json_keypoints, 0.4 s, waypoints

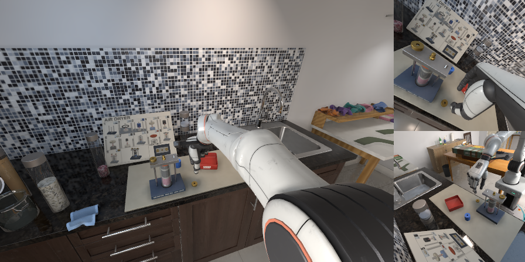R 615 10 128, 0 0 -100, 100 4 0, 23, tips 21 35 177, 22 98 178, 9 61 105, -14 57 94, -30 56 84. Camera 30 136 618, 86 -20 -46, -23 -97 0
{"arm": {"points": [614.6, 10.1, 248.1, 593.3, 9.2, 128.0, 636.5, 10.9, 128.1], "thumb": [21.5, 35.2, 176.7], "index": [21.9, 98.1, 178.2], "middle": [8.6, 61.4, 105.4], "ring": [-14.2, 57.2, 93.8], "little": [-30.2, 55.5, 84.2]}}

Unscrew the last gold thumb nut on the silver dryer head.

{"arm": {"points": [616.4, 20.3, 342.9, 594.4, 21.3, 223.0, 637.1, 18.9, 222.8], "thumb": [21.7, 34.6, 176.7], "index": [21.7, 97.6, 178.1], "middle": [8.3, 62.0, 105.3], "ring": [-13.8, 57.3, 94.0], "little": [-29.9, 55.5, 84.3]}}
